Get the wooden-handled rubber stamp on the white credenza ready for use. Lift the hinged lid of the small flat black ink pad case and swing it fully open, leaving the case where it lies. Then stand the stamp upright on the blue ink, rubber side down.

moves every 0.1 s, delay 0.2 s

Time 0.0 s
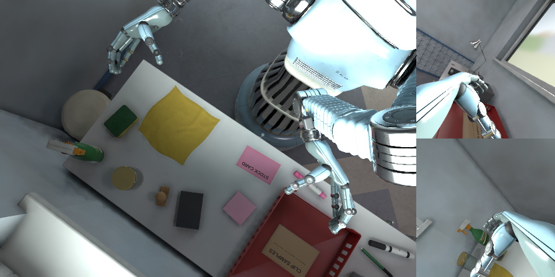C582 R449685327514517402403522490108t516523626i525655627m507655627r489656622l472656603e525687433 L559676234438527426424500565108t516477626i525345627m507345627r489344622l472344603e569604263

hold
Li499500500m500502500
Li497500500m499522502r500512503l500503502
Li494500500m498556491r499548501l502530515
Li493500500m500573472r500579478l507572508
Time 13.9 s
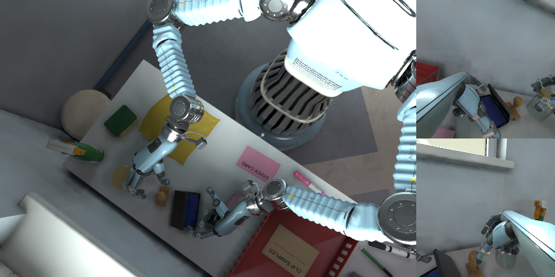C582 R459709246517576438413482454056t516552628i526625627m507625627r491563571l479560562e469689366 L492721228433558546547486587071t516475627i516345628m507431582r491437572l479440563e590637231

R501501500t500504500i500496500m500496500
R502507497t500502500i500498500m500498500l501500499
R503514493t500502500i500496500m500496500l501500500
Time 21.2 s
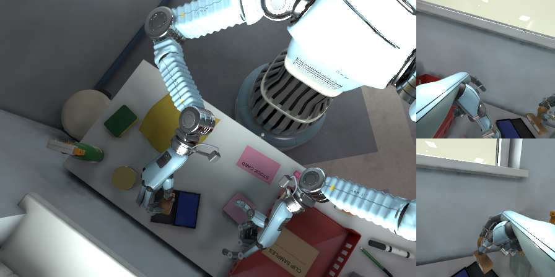C582 R470702235520577440416482449024t517569627i526610627m507610627r490564558l478562551e469688353 L515701219421557521525500597071t516475627i516345628m507431582r491437572l479440563e606621232

R518525491499495500500e508514496
R510522495499496500500
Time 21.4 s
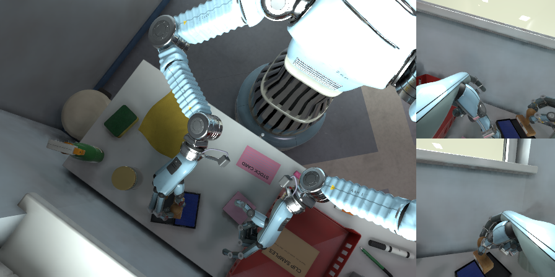C582 R475706232522577440417482447024t517569627i526610627m507610627r490564558l478562551e471692350 L515701219421557521525500597071t516475627i516345628m507431582r491437572l479440563e606621232

R504518498
R501514500
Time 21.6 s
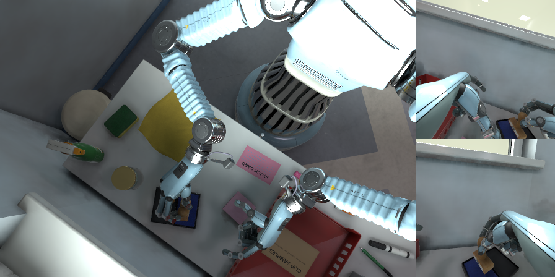C582 R480712229525577441420482443024t517569627i526610627m507610627r490564558l478562551e473696349 L515700219421557521525500597071t516475627i516345628m507431582r491437572l479440563e606621232

R500509501
R500507501
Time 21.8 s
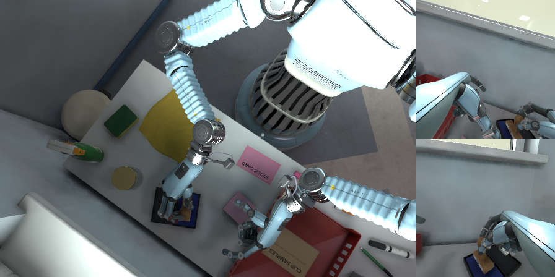C582 R480716229525577441421482442024t517569627i526610627m507610627r490564558l478562551e474698349 L515701219421557521525500597071t516475627i516345628m507431582r491437572l479440563e606621232

hold
hold
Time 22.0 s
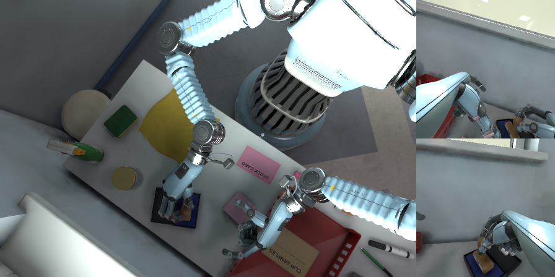C582 R480718229526577441421482442024t517569627i526610627m507610627r490564558l478562551e475699350 L515701219421557521525500597071t516475627i516345628m507431582r491437572l479440563e606621232

hold
R500500500t500504499i499498500m500498500
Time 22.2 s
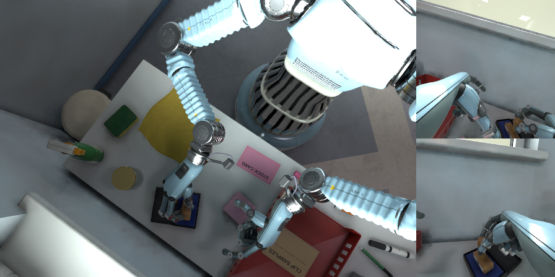C582 R480719229526577441421482442024t517569627i526610627m507610627r490564558l478562551e475699350 L515701219421557521525500597071t516475627i516345628m507431582r491437572l479440563e606621232

Rt501500500i500500501m500499500l500500501
Rt500498499i500502500m500502500l500500501
Rt500496500i500504500m500504500l501500500
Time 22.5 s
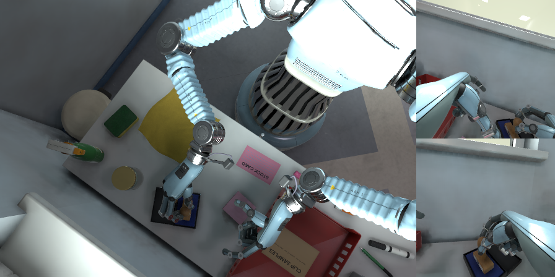C582 R480719229525577441421482442025t517569627i526610627m507610627r490564558l478562551e475699350 L515701219421557521525500597071t516475627i516345628m507431582r491437572l479440563e606621232

Rt499489500i500510499m500511499r500500502l501500502
Rt499483501i500516499m500516499r501496505l501498504
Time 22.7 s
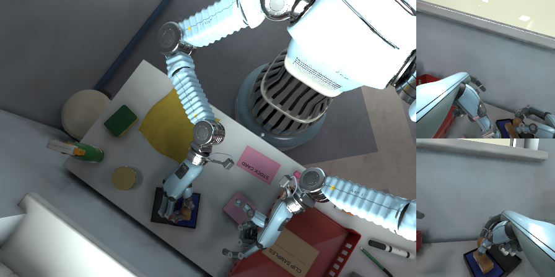C582 R480719229525577441421482442027t518568627i526611628m507611628r490564558l478562552e475699350 L515701219421557521525500597071t516475627i516345628m507431582r491437572l479440563e606621232

Rt499487501i500512500m500512500r500499508l502497506
Rr500500505l501499506
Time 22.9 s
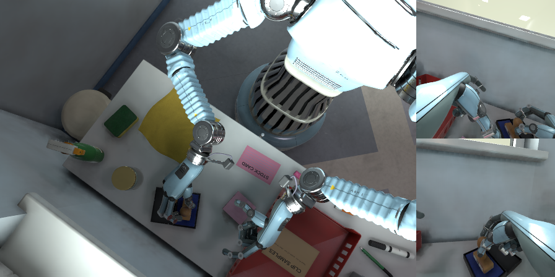C582 R480719229525577441421482442038t517562627i526617627m507618627r490564559l478562553e475699350 L515701219421557521525500597071t516475627i516345628m507431582r491437572l479440563e606621232

Rr500500504
Rr500502505l501501504
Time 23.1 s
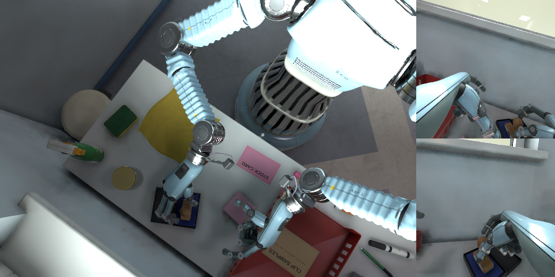C582 R480719229525577441421482442057t517553628i526626627m507626627r491562564l479560557e475700350 L515701219421557521525500597071t516475627i516345628m507431582r491437572l479440563e606621232

Ri500499500l501500503
Rr500501504
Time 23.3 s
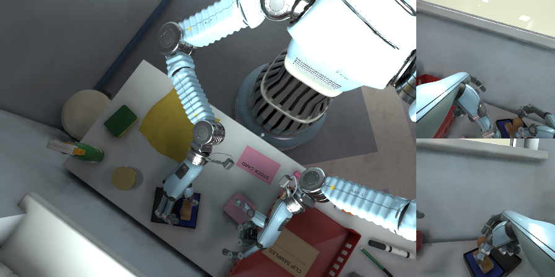C582 R480719229525577441421482442059t516552628i526627627m507627627r491562566l479561559e475700350 L515701219421557521525500597071t516475627i516345628m507431582r491437572l479440563e606621232

R500498501l501500501
R500497502r500500502l501500501
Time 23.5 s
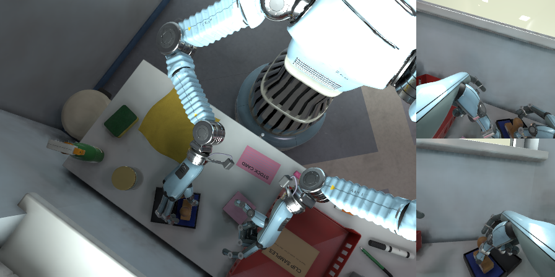C582 R480719229526577441421482442058t516552628i526627627m507627627r491564569l479561562e475700350 L515701219421557521525500597071t516475627i516345628m507431582r491437572l479440563e606621232

R499493504r500500502
R497487507
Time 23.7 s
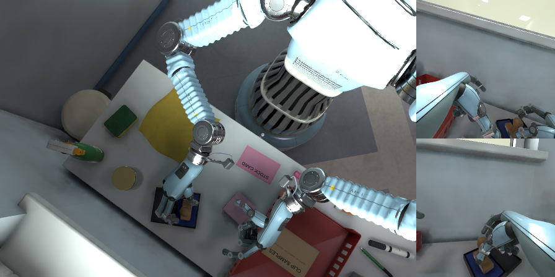C582 R480718229526577441421482442058t516552628i526626627m507627627r491563570l479560562e475699350 L515701219421557521525500597071t516475627i516345628m507431582r491437572l479440563e606621232

R494481509t500489500i500511500m500511500
R492476510
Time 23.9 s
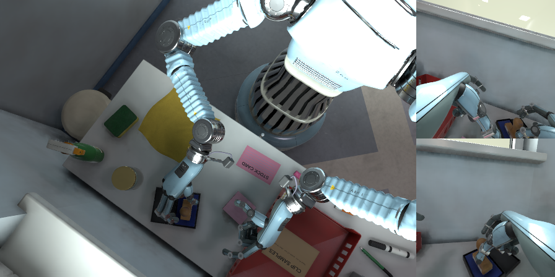C582 R480717230525577441421482442058t516552628i526626627m507627627r491563571l479560563e474699351 L515701219421557521525500597071t516475627i516345628m507431582r491437572l479440563e606621232

R488471510e486475509
R482466509
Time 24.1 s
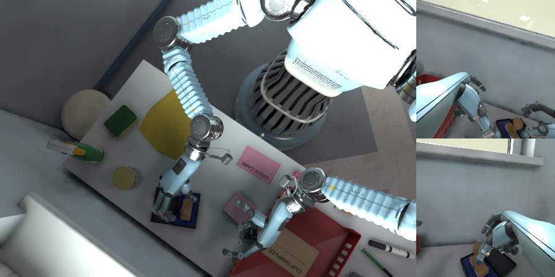C582 R478712232525577441420482442068t516547628i526631628m507632628r491563572l479560563e473696352 L515701219421557521525500597071t516475627i516345628m507431582r491437572l479440563e606621232

R477463507
R475463505501499500500
